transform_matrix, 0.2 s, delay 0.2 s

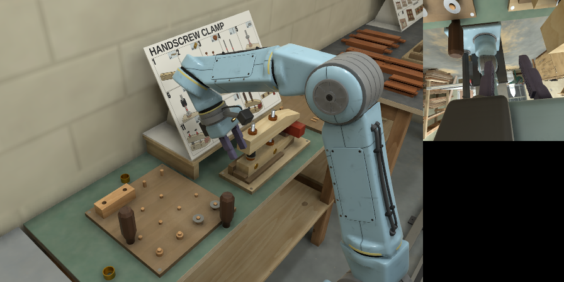R 434 -34 146, -50 -9 -86, 16 -99 0, 37. Base. Camera 16 533 665, 53 -63 -57, -76 -65 0
matrix: 0.852 0.165 -0.498 0.434 0.140 -0.986 -0.087 -0.034 -0.505 0.004 -0.863 0.146; gripper: 0.037
base: 0.000 0.000 0.000

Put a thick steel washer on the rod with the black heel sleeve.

matrix: 0.865 0.019 -0.501 0.441 0.016 -1.000 -0.010 0.029 -0.501 0.001 -0.865 0.077
